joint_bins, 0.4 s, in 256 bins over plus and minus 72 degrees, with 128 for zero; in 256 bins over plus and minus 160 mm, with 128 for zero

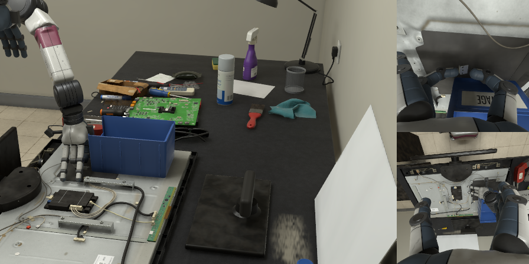R joints 169 11 56 83 -27 -90 -38, 490 -39 1207, 0 0 -100, 0 100 0, 126, tips 0 -75 145, 23 74 147, 0 74 147, -23 74 147. L joints 136 7 33 90 127 41 143, 635 92 839, 13 -2 -99, 1 100 -2, 19, tips 0 22 128, 23 -101 131, 0 -15 129, -23 -97 134. Torso joints 134. Camera 1206 -1347 1669, -14 89 -43, 99 16 2

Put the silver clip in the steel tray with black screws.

128 128 128 128 128 128 128 255 128 128 128 128 128 128 128 128 128 128 128 128 126 127 127 127 127 127 128 43 128 126 128 128 128 127 128 127 128 128 128 128 128
